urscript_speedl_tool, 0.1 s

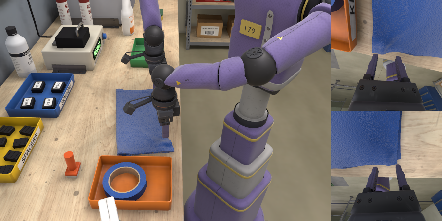R -37 568 822, 0 100 1, -14 -1 99, 40. L -3 565 585, 0 100 0, -15 0 99, 40. Camera 631, 0 65 76, 100 0 0

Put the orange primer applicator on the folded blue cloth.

speedl(in_tool([0.013, -0.007, -0.162, 0.00, 0.00, 0.00]), a=5) # right
rq_move(75) # right
speedl(in_tool([0.008, -0.042, -0.202, 0.00, 0.00, 0.00]), a=5) # left
rq_move(105) # left
